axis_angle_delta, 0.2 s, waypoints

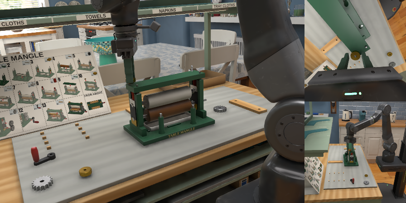R 531 140 983, 0 -1 -100, -85 53 -1, 39. Base. Camera -240 480 1184, 84 -44 -32, -49 -87 -7

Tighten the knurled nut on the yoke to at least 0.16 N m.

position: 0.0 0.0 -0.1; rotation: -0.51 0.86 -0.01 0.1; gripper: 3.6
base: 0.0 0.0 0.0
